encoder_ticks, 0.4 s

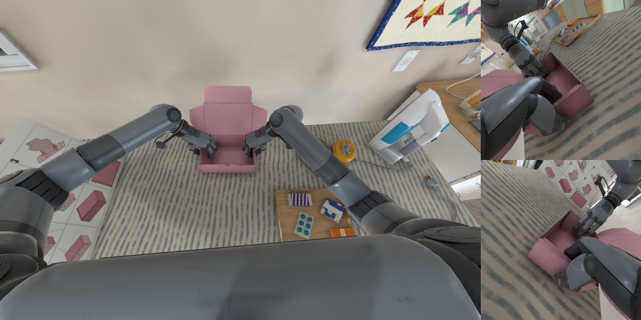R joints 20 28 -28 98 64 -78 -55, 511 -94 936, 2 1 -100, 2 100 1, 4, tips 17 38 123, 25 59 124, 6 58 123, -13 57 121. L joints 40 48 -53 93 94 -63 -62, 522 114 940, 0 0 -100, 14 99 0, 22, tips 17 -32 122, 26 -70 124, 6 -70 124, -14 -68 121. Torso joints 813. Base. Head -5 59. Camera 117 -6 1552, 51 -4 -86, -8 -100 0
2272,2364,1733,3162,2775,1162,1424,4,17,38,123,25,59,124,6,58,123,-13,57,121,2507,2596,1440,3103,3114,1333,1337,22,17,-32,122,26,-70,124,6,-70,124,-14,-68,121,813,0,0,2048,1997,2721

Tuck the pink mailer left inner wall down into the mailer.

2279,2360,1728,3147,2775,1161,1422,0,21,67,108,24,45,119,6,51,120,-13,53,119,2507,2594,1440,3095,3116,1331,1330,4,18,-45,118,25,-57,122,6,-64,123,-14,-65,120,813,0,0,2048,1998,2720
